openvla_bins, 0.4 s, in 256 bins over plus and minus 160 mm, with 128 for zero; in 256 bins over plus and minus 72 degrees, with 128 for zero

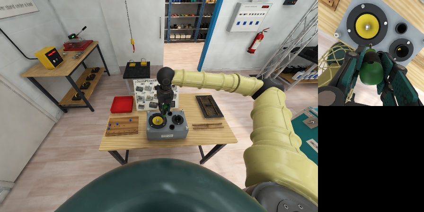R 33 18 664, 1 67 74, 94 -26 23, 30. Base. Head -5 48. Camera 823, 0 -67 -74

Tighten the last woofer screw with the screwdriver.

126 130 127 127 75 69 0 128 128 128 128 128
